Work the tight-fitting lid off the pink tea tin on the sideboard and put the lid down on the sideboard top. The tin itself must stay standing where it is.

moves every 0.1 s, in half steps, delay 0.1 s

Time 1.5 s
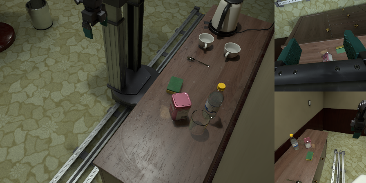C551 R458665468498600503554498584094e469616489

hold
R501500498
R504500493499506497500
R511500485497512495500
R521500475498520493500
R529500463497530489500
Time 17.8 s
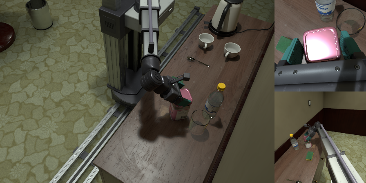C551 R551701405580559511513500401081e514670425

R424500358
R429500379
R459500432
R486500479
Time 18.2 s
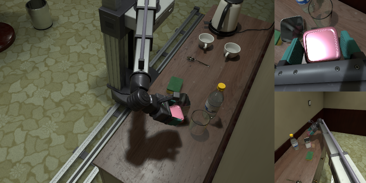C551 R538701380580559512514501401081e503670400

hold
hold
hold
R500502500
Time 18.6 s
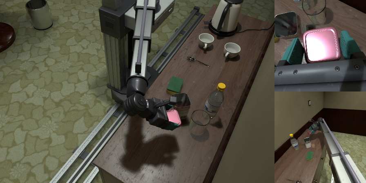C551 R536701378580559511513500401081e501670397

R500514500e500514500
R500528500e500530500
R500544500e502540501
R500554500e504544499
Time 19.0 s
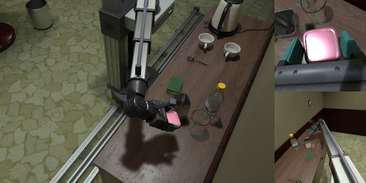C551 R536705378580560511513500401081e501673397

R500558500e504546499
R500556500e503546499
R500554500501500496500e502546501
R500552500e502546501
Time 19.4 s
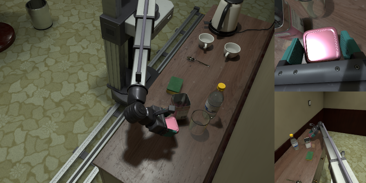C551 R536716378579561511513500401081e501683397

R500552500e500546500
R500554500e502546501
R500552500e500546500
R500550500e500546500
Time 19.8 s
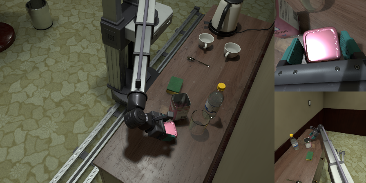C551 R536726378579561511513500401081e501693397

R500542500e496546499
R500530500e496534499
hold
hold
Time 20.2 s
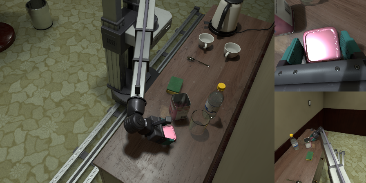C551 R536733378580559511513500401081e501702397

R501500498500500500514
hold
hold
hold
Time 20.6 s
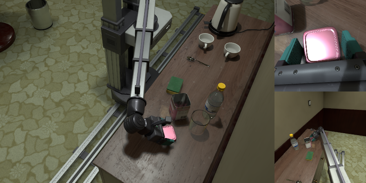C551 R536733378580559511513500401090e501702397

hold
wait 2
R500492500e500490500
R500476500e500476500
R500460500e500462500
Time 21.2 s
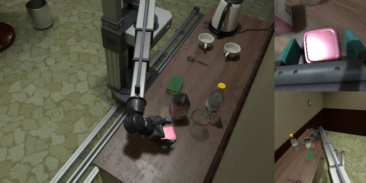C551 R536732378580559511513500401094e501701397

R500448500e498454499
R500440500e496454501
R500442500e496454501
R500446500e498454499
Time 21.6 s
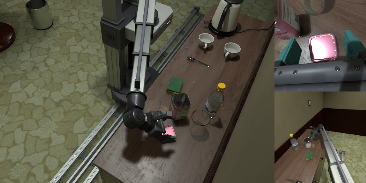C551 R536722378581558511513500401094e501692397

R500448500e500454500
R500448500e500454500
R500448500e500454500
R500452500e502454501
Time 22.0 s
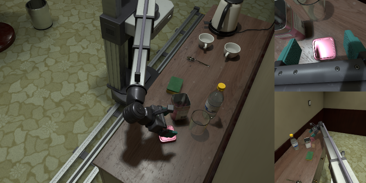C551 R536712378581558511513500401094e500682397

R500464500e504458501
R500480500e504476501
hold
hold
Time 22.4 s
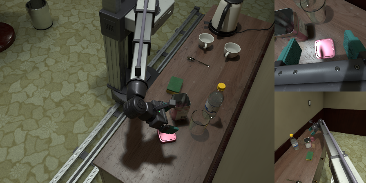C551 R536705378580559511513500401094e501674397

hold
hold
hold
hold
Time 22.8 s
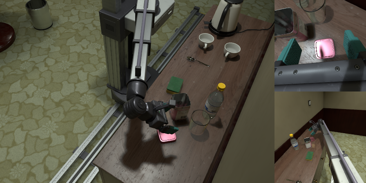C551 R536706378580559511513500401094e501674397

hold
hold
hold
hold
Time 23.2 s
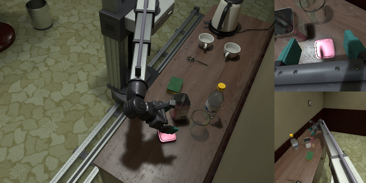C551 R536706378580559511513500401094e501674397

done
